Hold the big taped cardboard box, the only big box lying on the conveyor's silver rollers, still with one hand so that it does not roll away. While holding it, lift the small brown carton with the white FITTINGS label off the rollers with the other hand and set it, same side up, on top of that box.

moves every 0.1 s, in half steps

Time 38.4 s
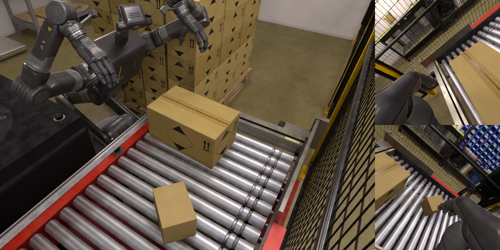C541 R428618447500600500584500446096t515488623i521606624m504606625r487607622l472604602e363632446 L506631534500600500416500554096t515512623i521394624m504394625r487393622l472396602e517624606

R500498503 L500498503
Rt500498499i500502499
Rt500492497i500509496m500505498r500503499
Rt498485492i500516491m500513492r500510495l499505497
Rt498481487i500522485m500519487r500513491l499511492
Rt502483487i500515488m500518486r500520485l498518484
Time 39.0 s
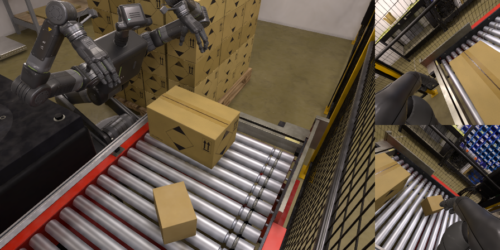C541 R428618447500600500584500446096t514477618i521615620m504614621r487613619l471607601e363632446 L506631534500600500416500554096t515512623i521394624m504394625r487393622l472396602e517624606

Rt502490491i500511490l499513487
Rt501496495i500505494m500506495r500510492
Rt498499498l499504495
Rl499504496
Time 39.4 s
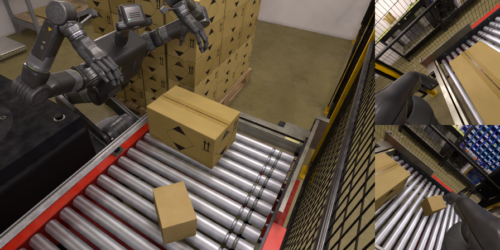C541 R428618447500600500584500446096t515464607i521629608m504630609r487630605l471621589e363632446 L506631534500600500416500554096t515512623i521394624m504394625r487393622l472396602e517624606

Rt500500499 L493504493500504500500e499498499
Rl499503496 L486512477500512500500e497494497
L480524461500522500500e494492497
L473532451500530500500e494490497
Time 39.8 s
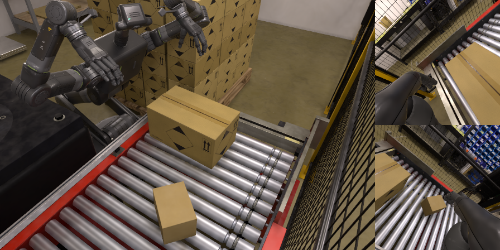C541 R428618447500600500584500446096t515464606i521629607m504630608r487631605l469625583e362632446 L504633530500600500420500560096t515512623i521394624m504394625r487393622l472396602e516623606

L470544445500534500500e496494496
L466542444497538500500
R498498504 L466548450497540500500
L466548452499540501500
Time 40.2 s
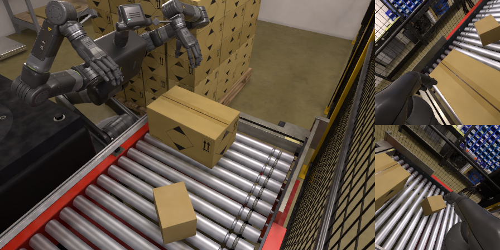C541 R428618447500600500584500446096t515464606i521629607m504630608r487631605l469625583e363632446 L498642519500600500437500578096t515512623i521394624m504394625r487393622l472396602e516624603

L469548458499540501500
L467546462499540501500
R498496504 L467548468497540500500
L468546472499540499500
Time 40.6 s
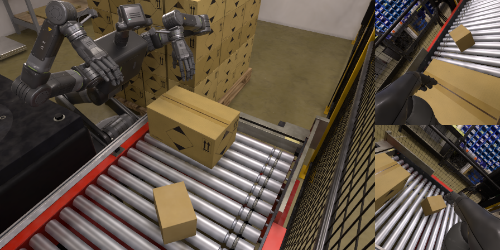C541 R428618447500600500584500446096t515464606i521629607m504630608r487631605l469625583e363632446 L492652510500600500460500592096t515512623i521394624m504394625r487393622l472396602e519632598

L469548479500540500500
L471548484500540500500
L472550491499540501500
L473550495499540501500
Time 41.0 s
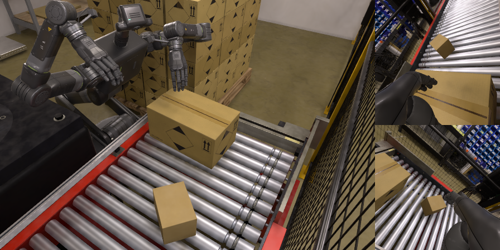C541 R428618447500600500584500446096t515464606i521629607m504630608r487631605l469625583e363632446 L486662506500600500486500599096t515512623i521394624m504394625r487393622l472396602e521640594

L474548502499538501500
L476546506500536500500
L481540509500532500500
L486534511500528500500
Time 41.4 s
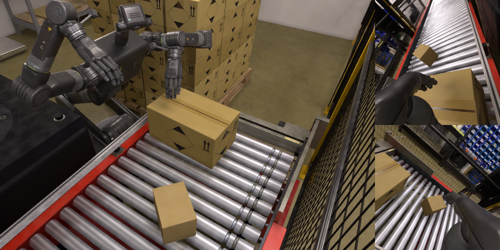C541 R428618447500600500584500446096t515464606i521629607m504630608r487631605l469625583e363632446 L482671506500600500511500599096t515512623i521394624m504394625r487393622l472396602e523649594

L487528512500524500500
L488524511499518501500
L491516508499512501500
hold
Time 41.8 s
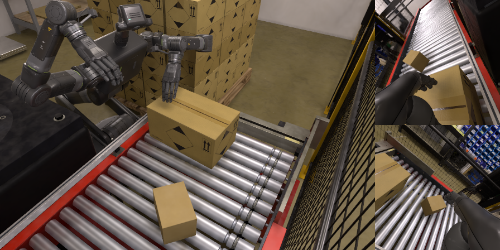C541 R428618447500600500584500446096t515464606i521629607m504630608r487631605l469625583e363632446 L480677508500600500524500597096t515512623i521394624m504394625r487393622l472396602e524654595

hold
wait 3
L500496506
hold
hold
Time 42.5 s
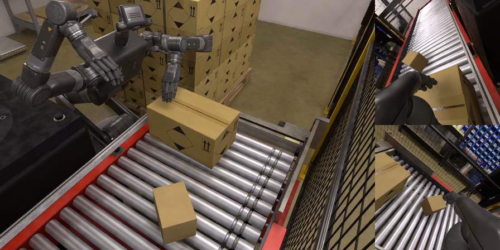C541 R428618447500600500584500446096t515464606i521629607m504630608r487631605l469625583e363632446 L480677508499600500525500597096t515512623i521394624m504394625r487393622l472396602e524654596

hold
hold
R504498502500498500500
R517504498500490503500
R534510490501482504500
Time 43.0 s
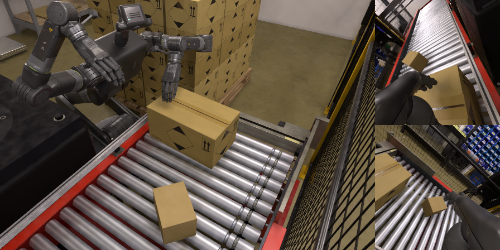C541 R430619446499600500587501450096t515464606i521629607m504630608r487631605l469625583e363632446 L480676508500600500525500597096t515512623i521394624m504394625r487393622l472396602e524654596

R553520483503472506500e520498495
R570528475504466504500
R584538467503460503500e531500492
R597550457503456500500e538502491
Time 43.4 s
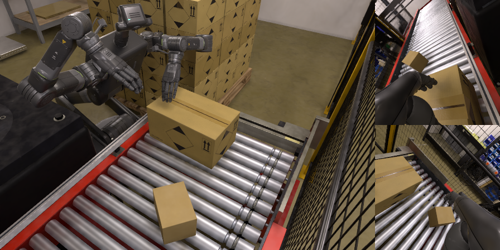C541 R442624442495600502595505468096t515464606i521629607m504630608r487631605l469625583e369632445 L480676508500600500525500597096t515512623i521394624m504394625r487393622l472396602e524654596

R606562449502454496500e543506490
R612576438497454491500e548512487
R615590427495456489500e554516487
R611604417489462486500e555518489
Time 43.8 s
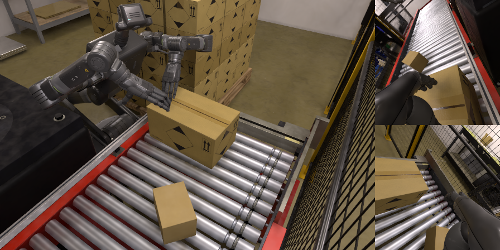C541 R467641428499600500600501502096t515464606i521629607m504630608r487631605l469625583e378633443 L480676508500600500525500597096t515512623i521394624m504394625r487393622l472396602e524654596

R604616406482468484500e555524489
R593624398476474484500e554530490
R578624393469478485500e555530492
R559626391464482488500e551534493
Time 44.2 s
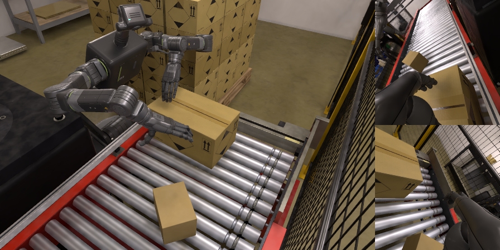C541 R484663411509599488598494519096t515464606i521629607m504630608r487631605l469625583e389637441 L480676508500600500525500597096t515512623i521394624m504394625r487393622l472396602e524654596

R544622392461486491500e547536494
R531610396458490493500e543534495
R517596407458492496500
R506580420460494499500e533532497
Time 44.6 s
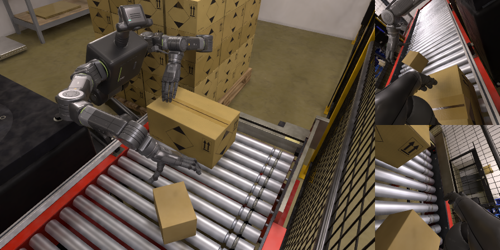C541 R491687387515591461596497529096t515464606i521629607m504630608r487631605l469625583e397644440 L480677508500600500525500597096t515512623i521394624m504394625r487393622l472396602e524654596

R500564431466494502500
R497544448472496502500e527516502
R497530467480498502500
R498510486487500501500
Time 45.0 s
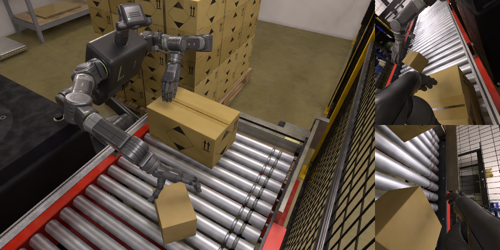C541 R491695377515584448595502531096t515464606i521629607m504630608r487631605l469625583e401647441 L480676508500600500525500597096t515512623i521394624m504394625r487393622l472396602e524654596

R497504497
hold
hold
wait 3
R498494504
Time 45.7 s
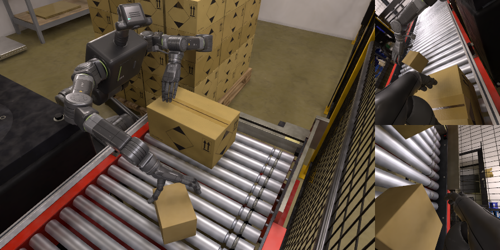C541 R491696376515583446595503531096t515464606i521629607m504630608r487631605l469625583e401648440 L480677508499600500525500597096t515512623i521394624m504394625r487393622l472396602e524654596

R497492506
hold
hold
hold
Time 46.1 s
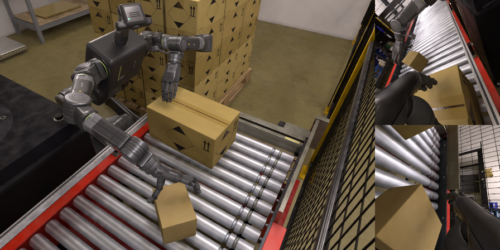C541 R491695377515583446595503531096t515464606i521629607m504630608r487631605l469625583e400648440 L480677508500600500525500597096t515512623i521394624m504394625r487393622l472396602e524654596

R498512504 L501516499
R496528504 L503534497
R496540504 L503540497
R497540503500502500500 L501530499
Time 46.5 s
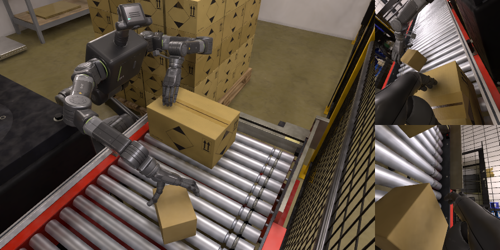C541 R491701377515583446595504531096t515464606i521629607m504630608r487631605l469625583e400650440 L480682507499600499525501597096t515512623i521394624m504394625r487393622l472396602e524657596

R498532504 L501516501
R497528503
hold
R500506500
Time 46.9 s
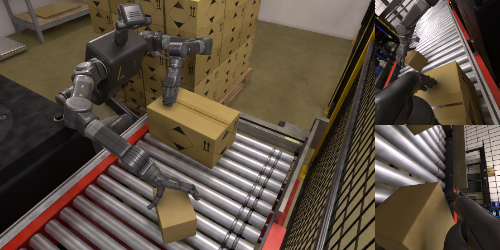C541 R490706377514583446595504530096t515464606i521629607m504630608r487631605l469625583e400653440 L480683507499600498525502597096t515512623i521394624m504393624r487393622l472396602e524658597

R501496501
Rt500502503i500498502m500497502r500497503l501498503 Lm499500501
Rt500504505i500495504m500495504r500495505l502496505
Ri500496504m500495504r500495505 Lm499500502
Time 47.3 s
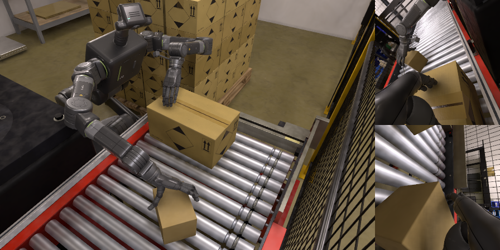C541 R490706377514583446595504530096t515466609i521626610m504627611r487627608l470623586e400653440 L480683507499600498525502597096t515513623i521394624m504394625r487393622l472396602e524658597

Rt500503503i500496504m500496504r500494505l501496504
Rt500503503i500496504m500496504r500493505l501496504
Rt500503503i500495504m500495504r500493504 Lm499500501
Rt500504503i500494504m500495504r500494504
